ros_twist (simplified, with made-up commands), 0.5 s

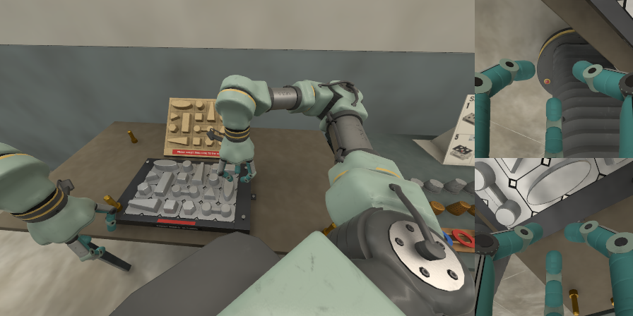R 361 -219 119, 0 0 -100, -13 -99 0, 26, tips 0 -21 146, 18 10 146, -19 11 146. L 400 158 85, 0 0 -100, 52 -86 0, 43, tips 0 30 146, 26 -15 146, -26 -15 146. Base. Camera 95 -45 493, 61 -40 -69, -55 -84 0

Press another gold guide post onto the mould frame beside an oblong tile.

right_twist: {linear: {x: 0.000, y: -0.001, z: 0.000}, angular: {x: 0.00, y: 0.00, z: 0.00}}
right_gripper: {position: 0.026}
right_thumb: {thumb_x: 0.000, thumb_y: 0.000, thumb_z: 0.000}
right_index: {index_x: 0.000, index_y: 0.000, index_z: 0.000}
right_middle: {middle_x: 0.000, middle_y: 0.000, middle_z: 0.000}
left_twist: {linear: {x: 0.000, y: -0.001, z: 0.000}, angular: {x: 0.00, y: 0.00, z: 0.00}}
left_gripper: {position: 0.043}
left_thumb: {thumb_x: 0.000, thumb_y: 0.000, thumb_z: 0.000}
left_index: {index_x: 0.000, index_y: 0.000, index_z: 0.000}
left_middle: {middle_x: 0.000, middle_y: 0.000, middle_z: 0.000}
cmd_vel: {linear: {x: 0.001, y: 0.014}, angular: {z: -0.315}}
